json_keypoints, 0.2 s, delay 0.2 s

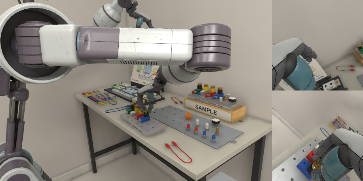R 549 -61 947, 0 7 -100, -17 98 6, 21, tips 21 38 153, 33 79 154, 9 78 154. L 752 158 1326, 1 0 -100, -100 0 -1, 119, tips 22 14 152, 30 -130 154, 6 -130 154. Camera -126 -869 1372, 58 76 -29, 78 -62 -7
{"right": {"points": [549.5, -69.4, 1066.6, 553.0, -81.4, 945.5, 545.9, -41.5, 948.2], "thumb": [20.6, 37.5, 153.1], "index": [33.5, 78.6, 154.1], "middle": [8.6, 78.5, 154.2]}, "left": {"points": [751.5, 158.5, 1446.1, 682.6, 158.6, 1325.7, 821.6, 158.0, 1326.5], "thumb": [21.5, 13.6, 151.9], "index": [29.9, -129.6, 153.6], "middle": [5.8, -130.1, 154.5]}}

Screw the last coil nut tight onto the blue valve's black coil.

{"right": {"points": [555.6, -64.4, 1065.7, 568.0, -72.7, 944.5, 531.4, -47.3, 947.3], "thumb": [20.5, 35.1, 153.1], "index": [33.5, 79.7, 154.1], "middle": [8.6, 79.7, 154.1]}, "left": {"points": [751.6, 159.4, 1445.4, 682.6, 159.4, 1325.2, 821.6, 158.8, 1325.7]}}
